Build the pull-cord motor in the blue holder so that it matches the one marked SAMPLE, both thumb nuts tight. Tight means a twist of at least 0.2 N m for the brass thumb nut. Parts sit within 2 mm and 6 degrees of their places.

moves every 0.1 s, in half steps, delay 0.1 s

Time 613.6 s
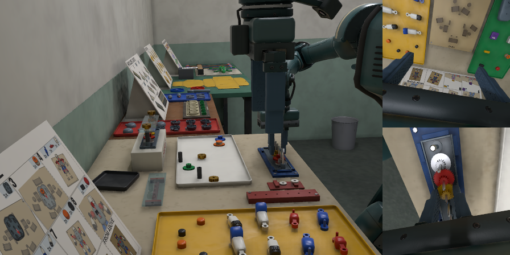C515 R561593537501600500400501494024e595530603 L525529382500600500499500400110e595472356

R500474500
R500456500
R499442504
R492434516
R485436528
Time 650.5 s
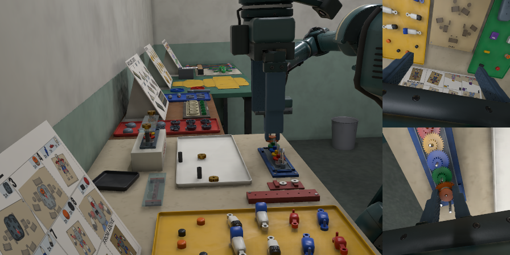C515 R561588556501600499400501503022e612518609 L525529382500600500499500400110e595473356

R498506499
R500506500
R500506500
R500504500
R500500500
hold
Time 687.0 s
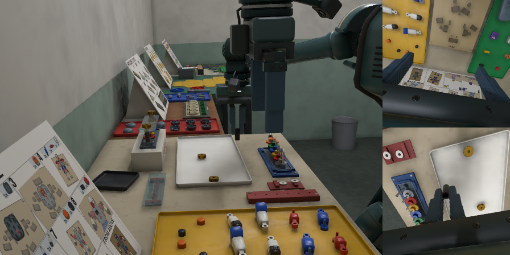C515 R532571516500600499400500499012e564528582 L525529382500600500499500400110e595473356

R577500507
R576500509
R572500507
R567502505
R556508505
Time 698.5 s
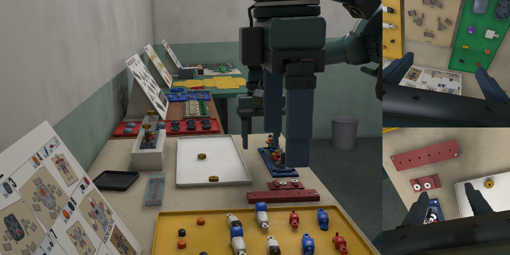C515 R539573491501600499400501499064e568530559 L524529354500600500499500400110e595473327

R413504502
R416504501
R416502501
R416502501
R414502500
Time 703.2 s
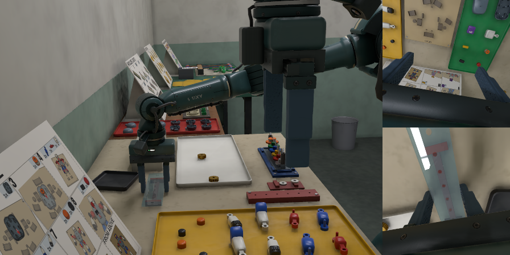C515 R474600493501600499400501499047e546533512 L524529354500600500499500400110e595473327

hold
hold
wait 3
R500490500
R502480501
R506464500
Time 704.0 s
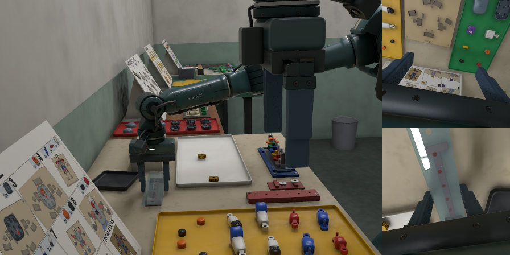C515 R474599493501600499400501499047e546533513 L524529354500600500499500400110e595473327

R513454499
R525448497
R541450499
R551452503
R554456504
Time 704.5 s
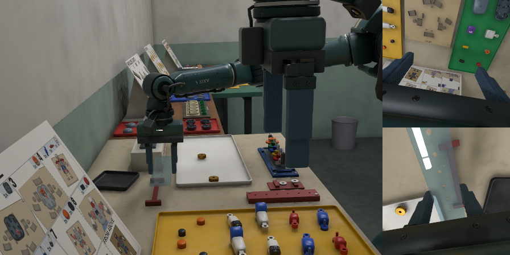C515 R481587492500600500400500499047e548530525 L524529354500600500499500400110e595473327

R557458503
R559462504
R560466511
R561474520
R561482526
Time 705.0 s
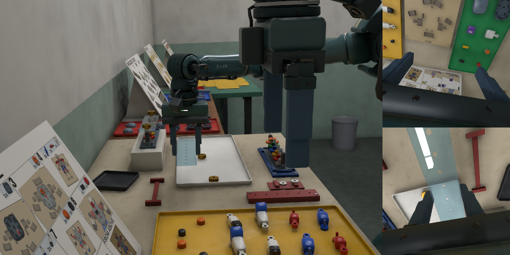C515 R497576495500600499400500499047e554528541 L524529354500600500499500400110e595473327

R561490531
R559496536
R555498541
R554498543
R557500542
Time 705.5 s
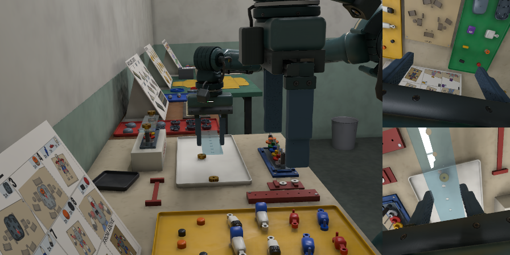C515 R512574504500600499400500499047e565527556 L524529354500600500499500400110e595473327

R557500542
R555500541
R555500541
R555500541
R555502541
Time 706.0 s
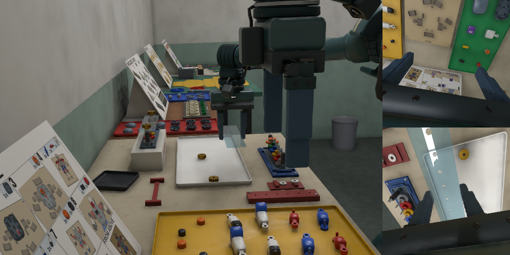C515 R527574516500600499400500499047e579526568 L524529354500600500499500400110e595473327

R555504541
R555502541
R557500540
R555500539
R555500539
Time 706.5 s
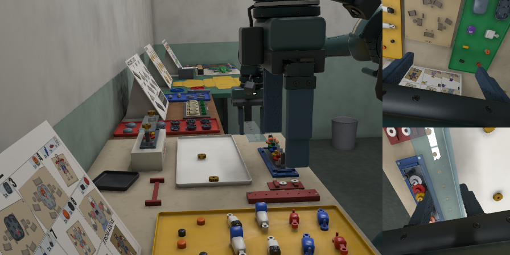C515 R542574527500600499400500499047e596522577 L524529354500600500499500400110e595473327

R555502539
R555502539
R554502538
R548504536
R537512527
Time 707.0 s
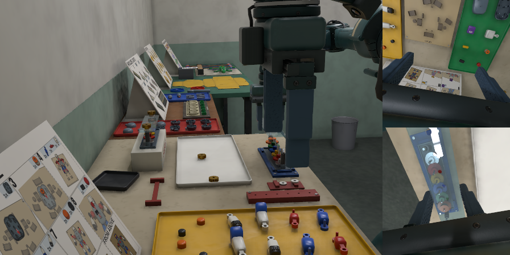C515 R557575538500600499400500499047e616513581 L524529354500600500499500400110e595473327

R521516517
R510514508
R504510501
R501508498
hold
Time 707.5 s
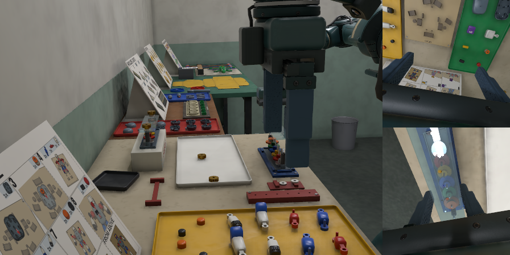C515 R561578541501600499400501499047e624510581 L524529354500600500499500400110e595473327

R500502500
hold
hold
R500500500
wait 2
R500504500
R500510500
R499516497
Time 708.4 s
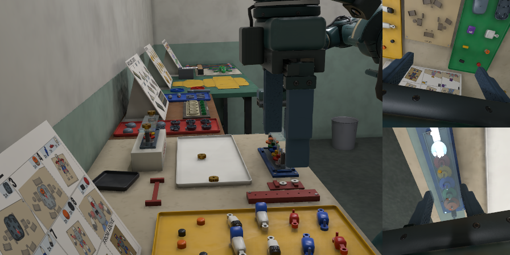C515 R561579541501600499400501499047e623510581 L524529354500600500499500400110e595473327

R499518497
R501518498
R500516500
R500510500
hold
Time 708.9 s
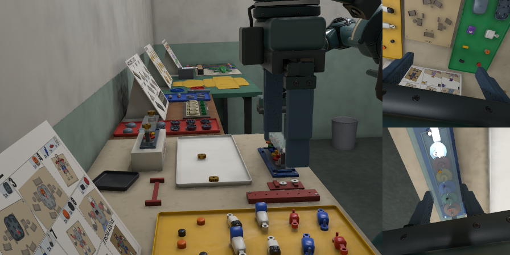C515 R561584541501600499400501499047e622511582 L524529354500600500499500400110e595473327

R500502500
hold
R500502500
hold
hold
hold
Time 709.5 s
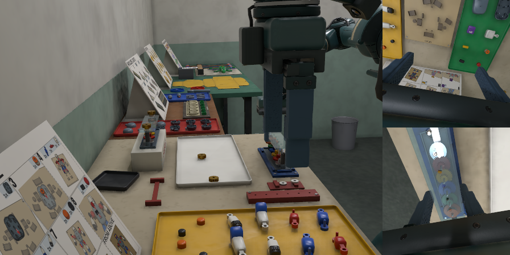C515 R561585541501600499400501499047e622511582 L524529354500600500499500400110e595473327

hold
R502500501
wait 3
R499500502
hold
R500502500
R500504500
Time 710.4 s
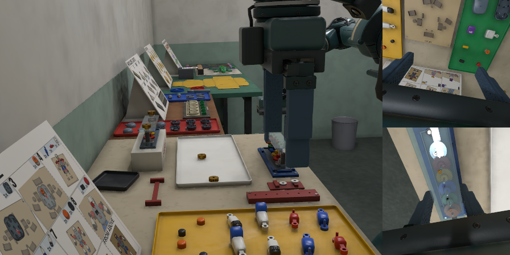C515 R561585541501600499400501499047e622511582 L524529354500600500499500400110e595473327

hold
hold
R500502500
R500504500
hold
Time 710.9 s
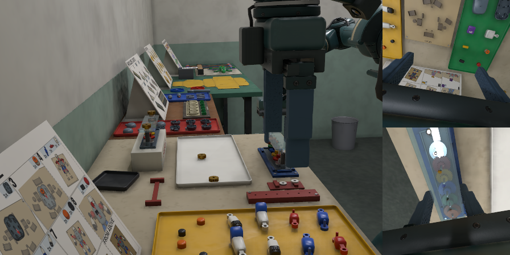C515 R561586541501600499400501499047e622511582 L524529354500600500499500400110e595473327

R501502498
R501502498
R500502500
R499502502
R499502502
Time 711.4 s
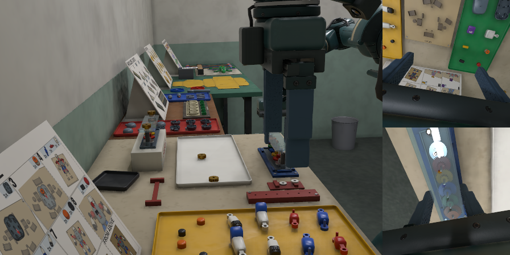C515 R561586541501600499400501499047e621511582 L524529354500600500499500400110e595473327

R500502500
R500502500
R500504500
hold
R500502500
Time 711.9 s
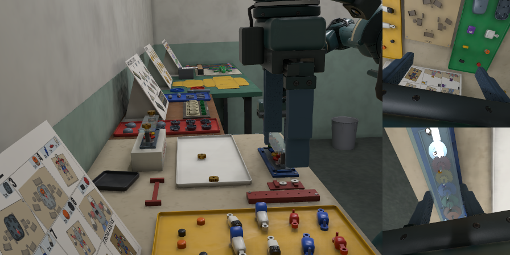C515 R561587541501600499400501499047e621511582 L524529354500600500499500400110e595473327

R498502499
hold
R500502500
R500504500
R500504500
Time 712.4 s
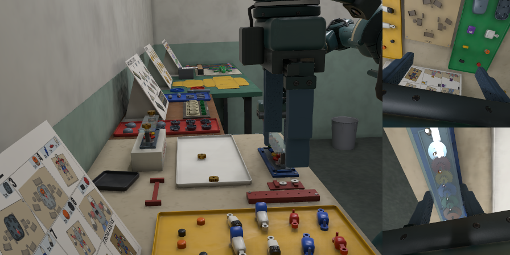C515 R561588541501600499400501499047e621512582 L524529354500600500499500400110e595473327

R500504500
hold
R500500500
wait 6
R500504500
R500506500
R500508500
hold
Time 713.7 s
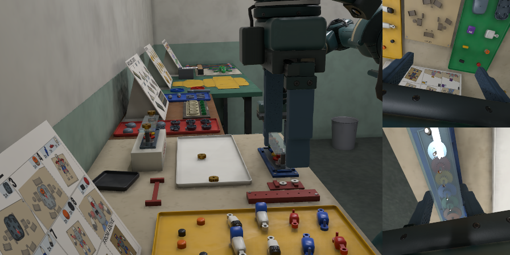C515 R561588541500600500400500499047e621512582 L524529354500600500499500400110e595473327

R500508500
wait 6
R500506500
hold
hold
R500500500500500500500
hold
hold
hold
R499500502500500500515
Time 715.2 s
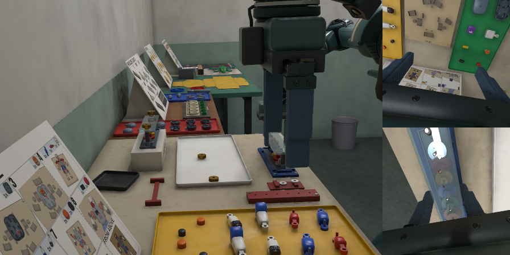C515 R561588541500600500400500499047e621512582 L524529354500600500499500400110e595473327

R499500502500500500513
hold
hold
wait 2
R500494500
R501484498498500499500
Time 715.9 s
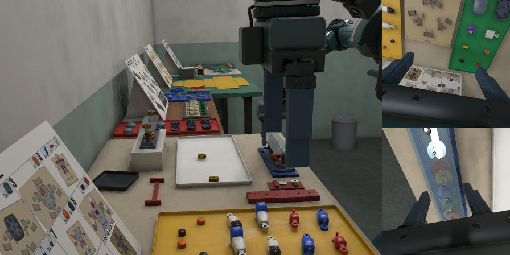C515 R561588541501600500400501499060e621512582 L524529354500600500499500400110e595473327

R501464496
R501448492
R502450473
R503462449
R503480432
